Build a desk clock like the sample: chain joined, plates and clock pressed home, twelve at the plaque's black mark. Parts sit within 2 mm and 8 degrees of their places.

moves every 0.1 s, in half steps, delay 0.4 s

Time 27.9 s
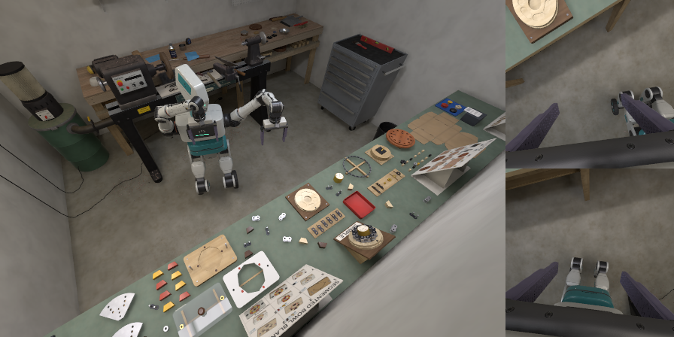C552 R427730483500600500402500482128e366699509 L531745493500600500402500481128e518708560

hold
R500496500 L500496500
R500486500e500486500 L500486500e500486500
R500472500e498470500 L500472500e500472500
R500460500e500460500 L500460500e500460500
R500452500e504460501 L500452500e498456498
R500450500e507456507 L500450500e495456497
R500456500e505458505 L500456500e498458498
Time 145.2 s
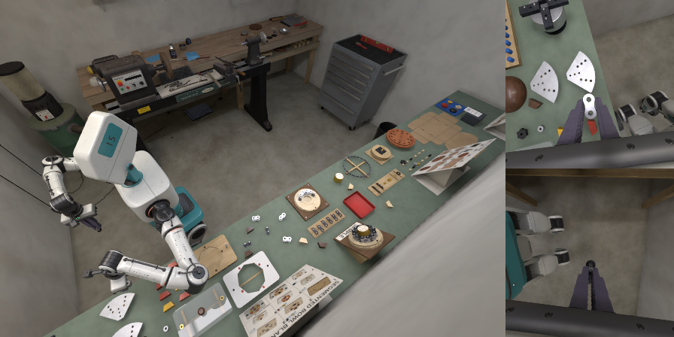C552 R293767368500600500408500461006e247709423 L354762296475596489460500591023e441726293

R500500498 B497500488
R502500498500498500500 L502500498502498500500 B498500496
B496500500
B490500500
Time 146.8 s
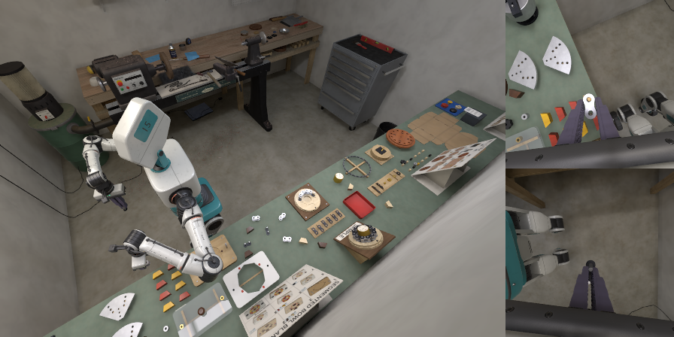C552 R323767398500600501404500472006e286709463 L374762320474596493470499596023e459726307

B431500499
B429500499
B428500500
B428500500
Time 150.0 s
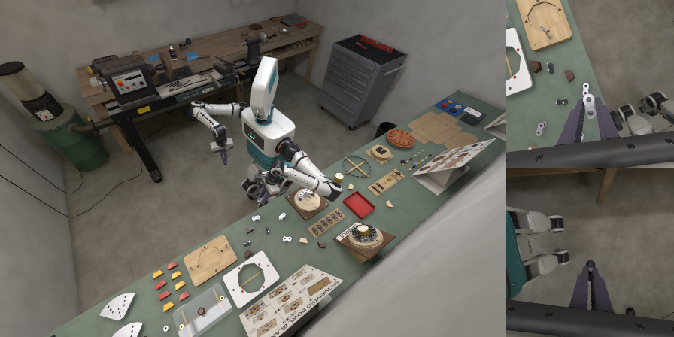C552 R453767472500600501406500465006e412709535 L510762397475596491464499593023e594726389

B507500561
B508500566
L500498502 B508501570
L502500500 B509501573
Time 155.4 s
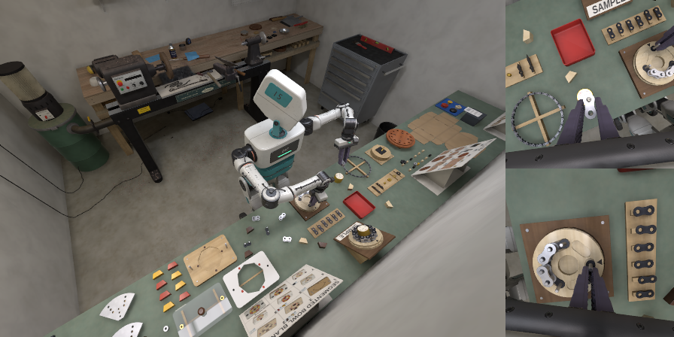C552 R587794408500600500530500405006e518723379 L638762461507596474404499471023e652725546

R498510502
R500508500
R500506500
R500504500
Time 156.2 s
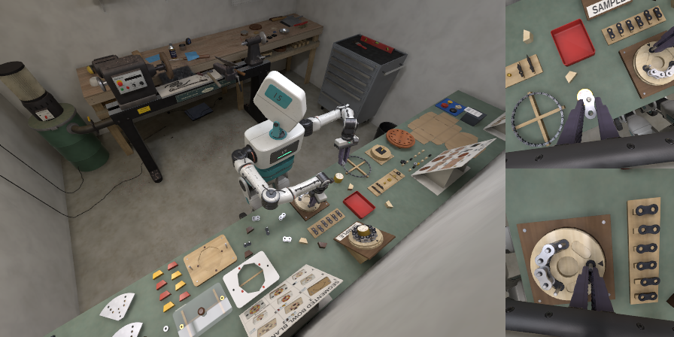C552 R587797408500600500530500405006e518726379 L638762461507596474404499471023e652727545

hold
hold
hold
hold
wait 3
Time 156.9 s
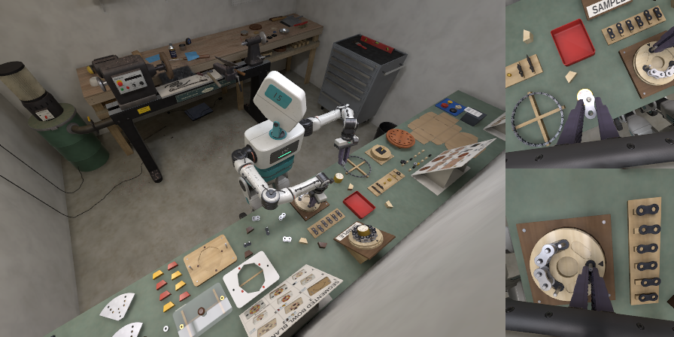C552 R587797408500600500530500405014e518726379 L638762461507596474404499471023e652727545

R500482500
R498464498
R489452495
R478450489
R463460479500498500500
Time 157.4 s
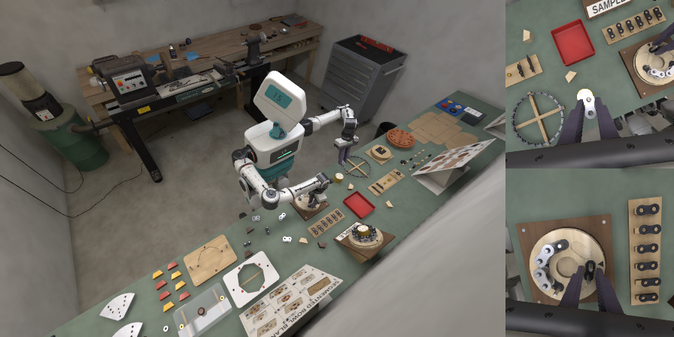C552 R587797408500600500530500405024e518726379 L638762461507596474404499471023e652727545

R447474469
R434488463e432490473
R428496460
R425500458500498502500
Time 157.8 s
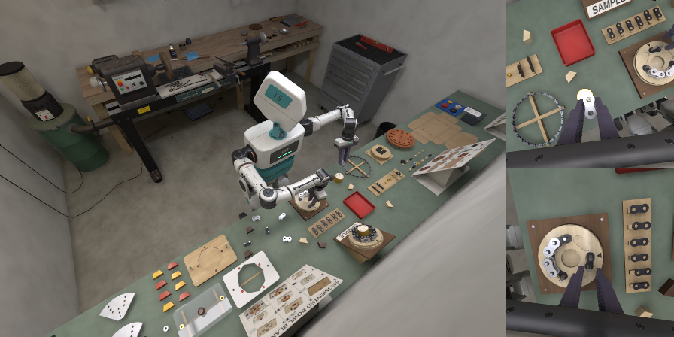C552 R584787406500600500530500405024e516722378 L638762461507596474404499471023e652727545

R425500456
R425500456500498502500
R423500456
R423500458500498502500e415500498
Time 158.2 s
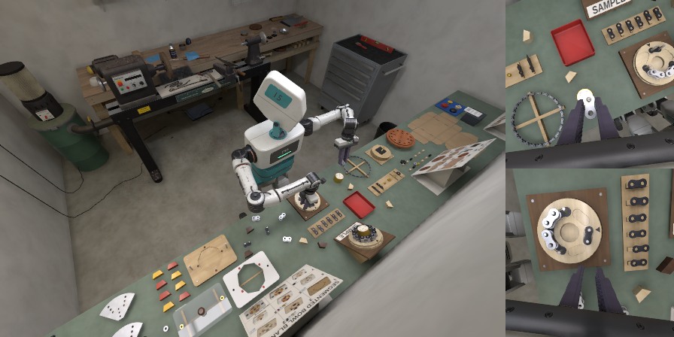C552 R567784397501600500531500405024e497720371 L638762461507596474404499471023e652727545

R425500458
R425498456500498500500
R423498456
R423500456498498502500
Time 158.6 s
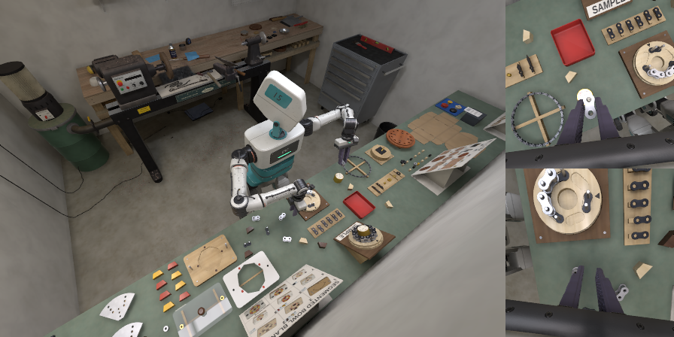C552 R552784388500600500532500405024e482721370 L638762461507596474404499471023e652727545

R425500456
R425500456500498502500
R425498456e429504528
R425498456e434500532
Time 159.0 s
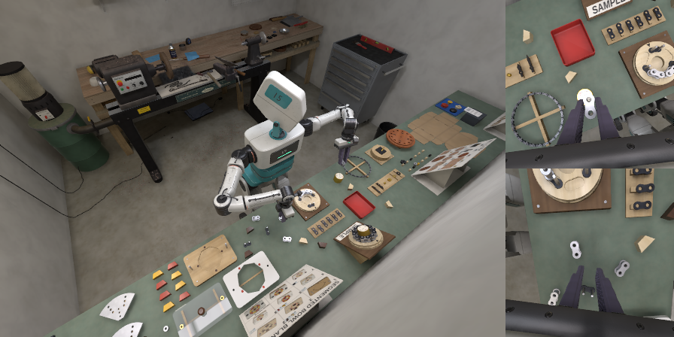C552 R536784379501600500534500406024e463723371 L638762461507596474404499471023e652727545

R425500458500498502500
R423500458
R423498458498498500500
R425500456
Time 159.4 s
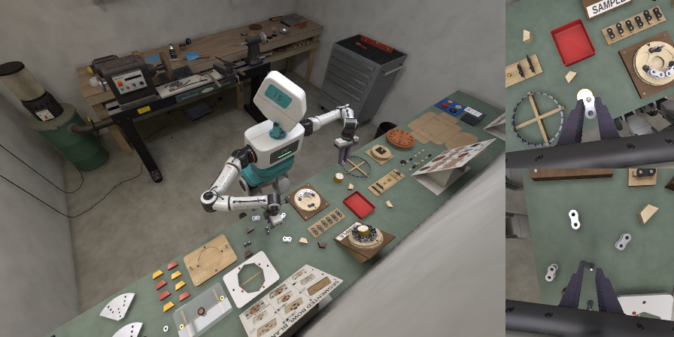C552 R519784369500600500535500406024e447725377 L638762461507596474404499471023e652727545

R427504456
R436514463500498502500
R449524469
R467536479
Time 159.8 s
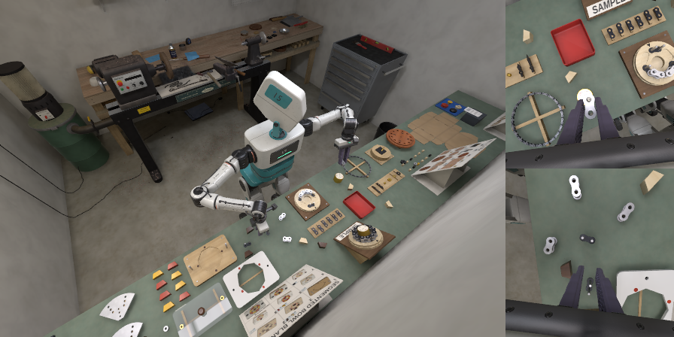C552 R500784359500600500537499407024e431727387 L638762461507596474404499471023e652727545

R480544489
R491542495
R498532498
R500516500
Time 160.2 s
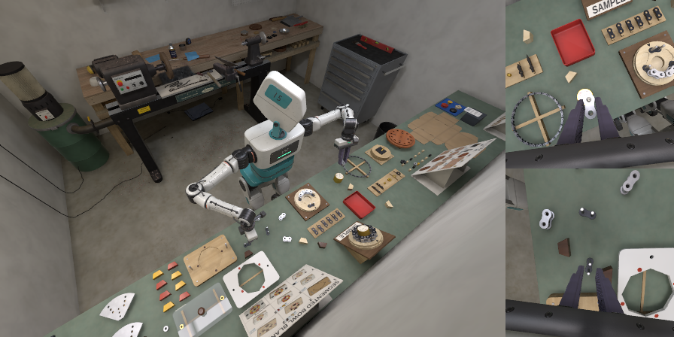C552 R489787352500600500537500407024e426728391 L638762461507596474404499471023e652727545

hold
R500500500
hold
hold
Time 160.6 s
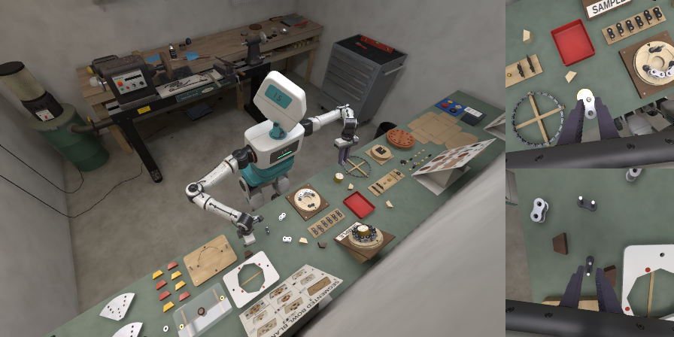C552 R488796351499600500537500407024e425730392 L638762461507596474404499471023e652727545

R500506500
R500512500500502500500
R500520502
R500524502500502500500
R500526500
R500526500500502498500
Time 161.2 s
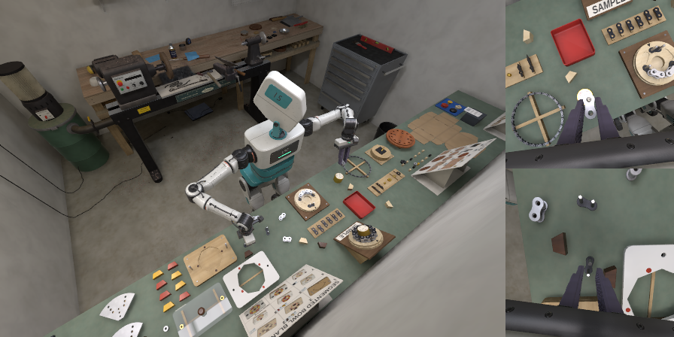C552 R487797351499600500537500407024e425730392 L638762461507596474404499471023e652727545

R500520500
R500512500500500500500
hold
hold
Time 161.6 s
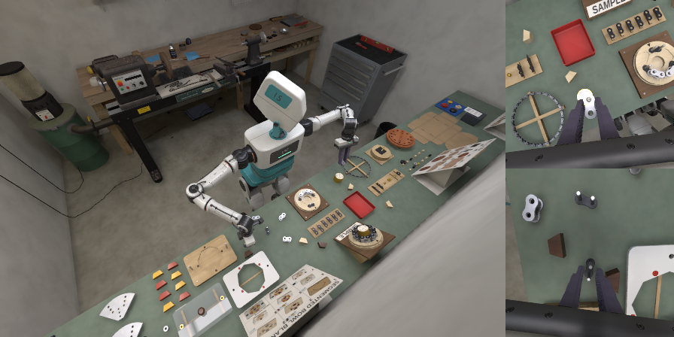C552 R488803352500600500535500407024e425731392 L638762461507596474404499471023e652727545

hold
R500500500500500500495
hold
hold
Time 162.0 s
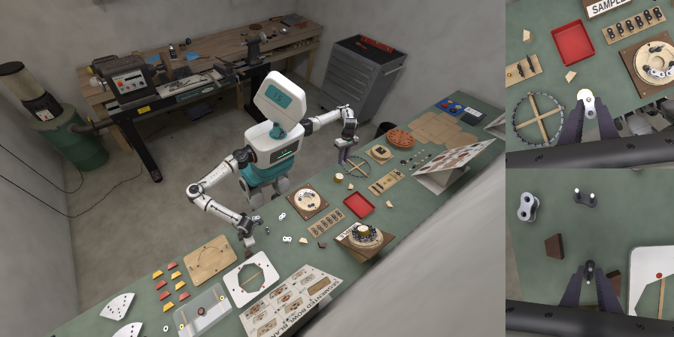C552 R488804352500600500535500406024e425731392 L638762461507596474404499471023e652727545

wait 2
R500500502500500500495
hold
R500500500500500500495
hold
R500500500500500500497
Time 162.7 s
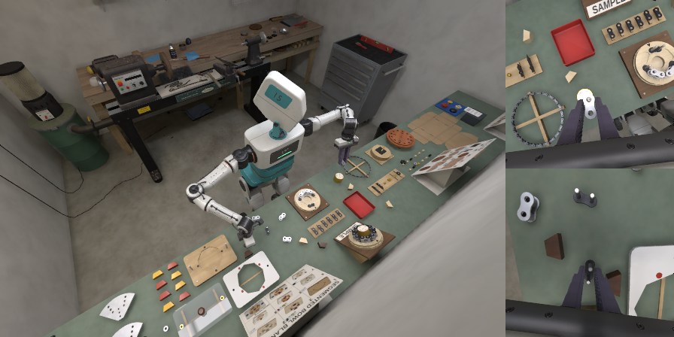C552 R488804352500600500535500406014e425731392 L638762461507596474404499471023e652727545

hold
hold
hold
R500500500500500500497
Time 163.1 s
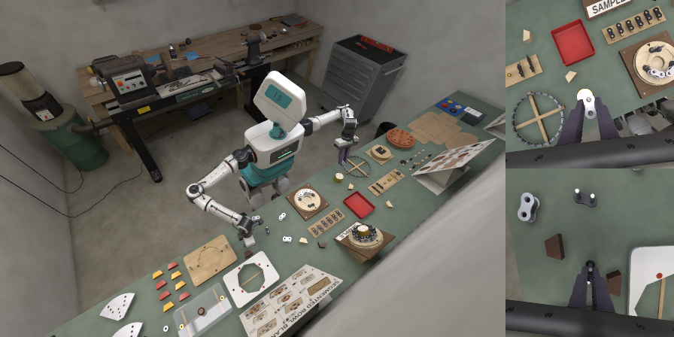C552 R488804352500600500535500406007e425731392 L638762461507596474404499471023e652727545

hold
hold
R500484500
R500464500
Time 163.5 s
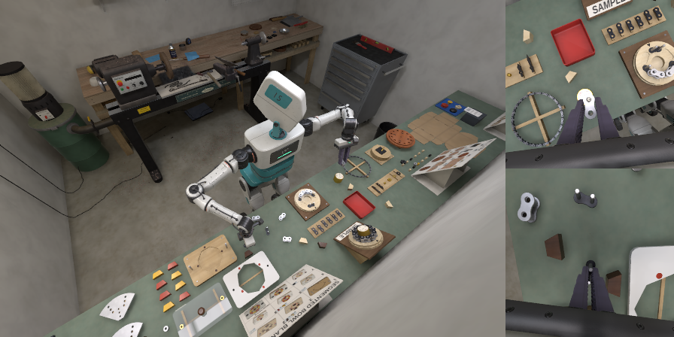C552 R488804352500600500535500407007e425731392 L638762461507596474404499471023e652727545

R502446500
R502436502
R509436505500502500500
R516444512500506500500e511484492
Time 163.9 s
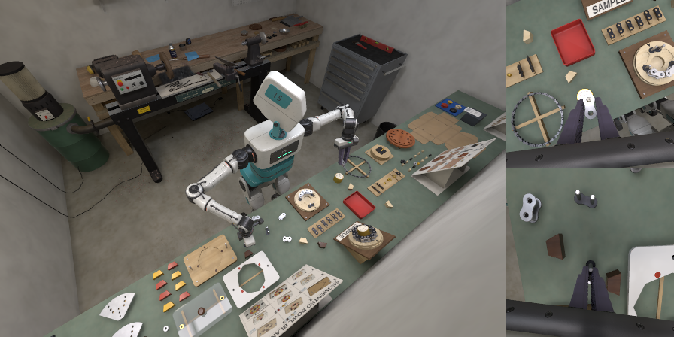C552 R488802352500600500535500407006e425731392 L638762461507596474404499471023e652727545

R531460522502512500500
R545478530500518500500
R556492538500520502500
R561498542500522500500
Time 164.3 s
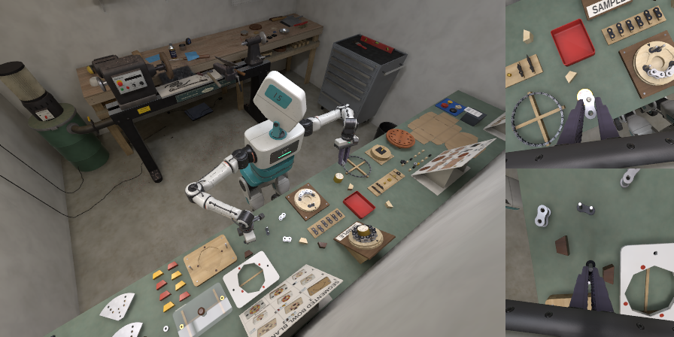C552 R490787353500600499534500406006e426728392 L638762461507596474404499471023e652727545

R565500543502524500500e534490473
R565500543502524500500
R565500543500522500500
R563502545500522500500
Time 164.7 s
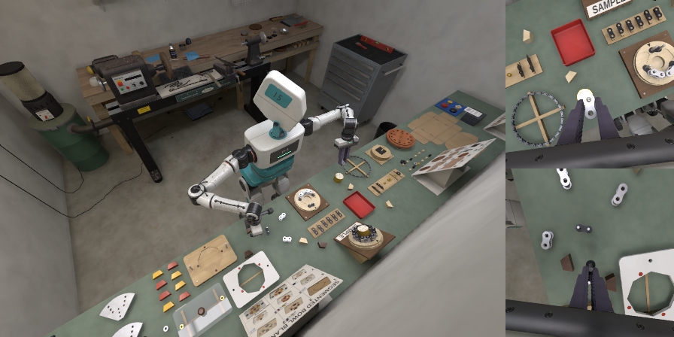C552 R501784361499600499519499402006e432727386 L638762461507596474404499471023e652727545

R563504544502524498500
R565502543502524498500
R565502543500524500500
R565500543500524500500
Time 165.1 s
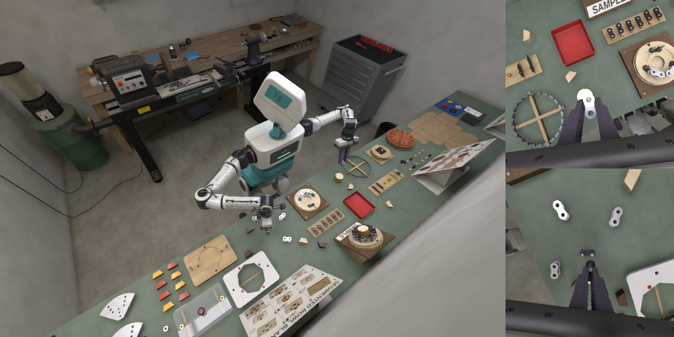C552 R515784371499600499502499400006e442725379 L638762461507596474404499471023e652727545

R565500543500524498500e568486480
R565502543500524498500e570484484
R567502543500522498500
R567502543502522500500
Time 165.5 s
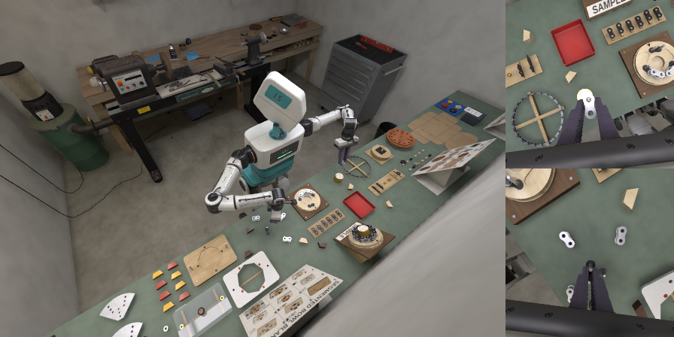C552 R528785379499600500485499401006e452724375 L638762461507596474404499471023e652727545

R567500545502524500500
R567502545500524498500
R565502543500524498500
R563500542500524500500
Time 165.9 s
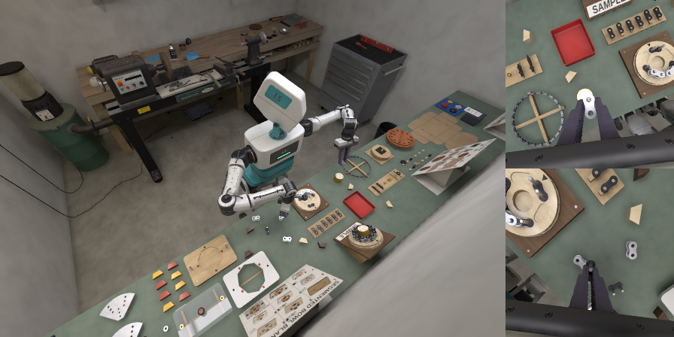C552 R544785390499600500466499406006e473721370 L638762461507596474404499471023e652728545

R563500544502522500500e574488512
R563502544500522498500
R558506540500522498500
R554514537500520498500
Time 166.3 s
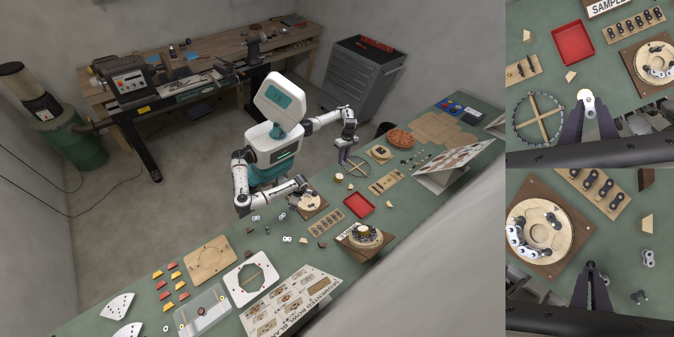C552 R557785398499600500451499413006e486720370 L638762461507596474404499471023e652727545

R540524527500514498500
R525530517500508498500
R511528508
R505524503502502500500
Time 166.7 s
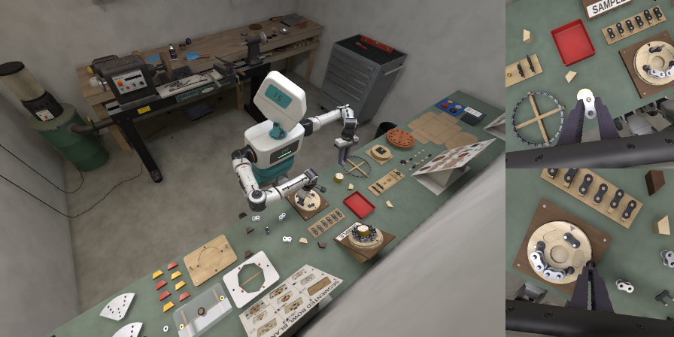C552 R570786408499600500437499422006e503718373 L638762461507596474404499471023e652727545

hold
R500504500
R500500500
hold
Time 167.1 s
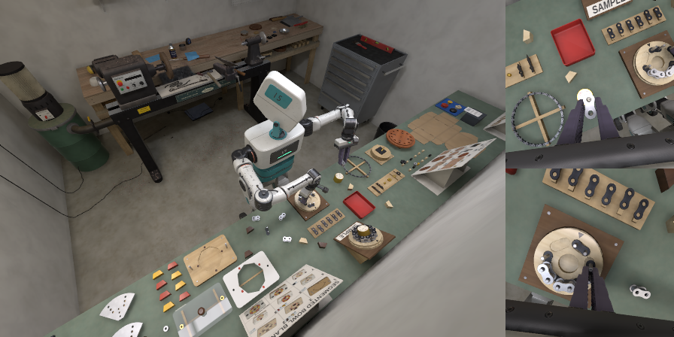C552 R575793411499600500433499426006e510722375 L638762461507596474404499471023e652727545

hold
R502504500500500498500
R502510502
R502512500
R502510500
R500508500
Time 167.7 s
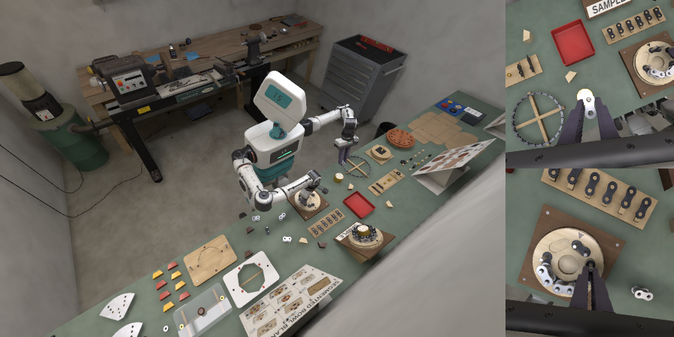C552 R575794411500600500433500426006e510723375 L638762461507596474404499471023e652727545

hold
R500504500
hold
R500502500
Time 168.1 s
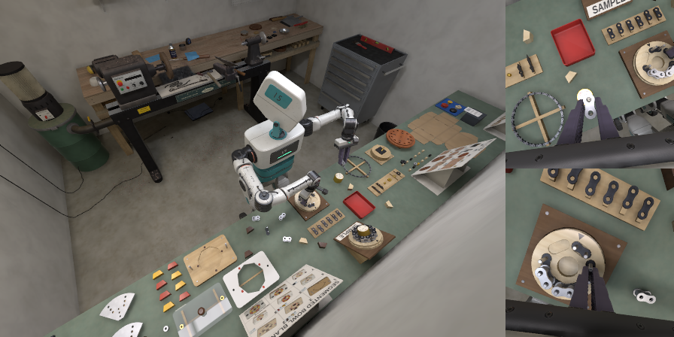C552 R576796411500600500433500426006e510724375 L638762461507596474404499471023e652727545

hold
hold
R500500500500500500518
hold
